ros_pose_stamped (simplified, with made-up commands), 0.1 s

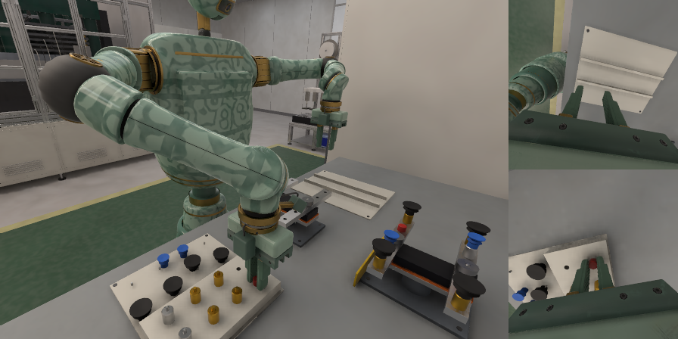R 530 -254 37, 0 0 -100, 100 0 0, 15. L 367 271 150, 0 0 -100, 100 1 0, 37. Base. Camera 754 -508 393, -63 67 -38, 72 69 2
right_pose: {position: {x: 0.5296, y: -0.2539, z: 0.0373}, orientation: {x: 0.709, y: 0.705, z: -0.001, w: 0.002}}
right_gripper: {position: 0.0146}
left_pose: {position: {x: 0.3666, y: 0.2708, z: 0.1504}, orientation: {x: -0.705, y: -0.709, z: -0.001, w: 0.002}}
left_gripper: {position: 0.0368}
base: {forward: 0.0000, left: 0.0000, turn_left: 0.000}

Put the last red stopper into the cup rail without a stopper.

right_pose: {position: {x: 0.5291, y: -0.2533, z: 0.0472}, orientation: {x: 0.709, y: 0.706, z: 0.000, w: 0.002}}
right_gripper: {position: 0.0086}
left_pose: {position: {x: 0.3666, y: 0.2707, z: 0.1505}, orientation: {x: -0.705, y: -0.709, z: -0.001, w: 0.002}}
